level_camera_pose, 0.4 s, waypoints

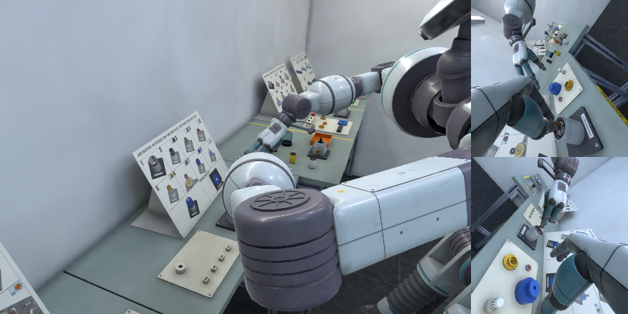R 90 565 1130, -42 90 9, -56 -17 -81, 119, tips 21 -14 152, 30 130 154, 6 130 154. L 30 579 917, -42 86 30, -31 18 -93, 0, tips 21 -49 153, 25 -68 155, 9 -55 79. Camera 684, 1 44 90, 100 -2 0
R523641532458590509444483419119t500500500i500500500m500500500 L508645479458586530469518407000t500500500i500500500m500500500

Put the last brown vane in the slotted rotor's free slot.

L508647479458586531469518407000t501493498i501507498
